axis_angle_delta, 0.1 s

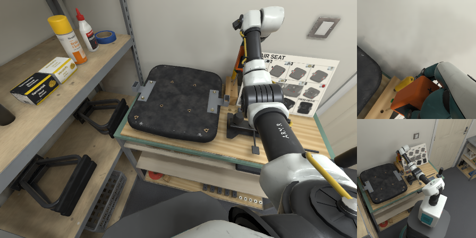R 620 -566 291, 0 0 -100, 87 -49 0, 36, tips 15 21 124, 23 71 125, 6 71 125, -10 43 56, -22 42 51. Base. Head -20 50. Camera 75 -33 677, 59 -22 -78, -34 -94 0

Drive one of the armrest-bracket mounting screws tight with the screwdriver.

position: 0.0 1.8 0.4; rotation: 0.10 -0.02 1.00 5.5; gripper: 2.1; thumb: 0.3 3.3 -1.1; index: -0.2 -1.9 -0.5; middle: -0.1 -1.7 -0.6; ring: 0.0 -0.1 0.1; little: 0.1 -0.1 0.1
base: 0.0 0.0 0.0
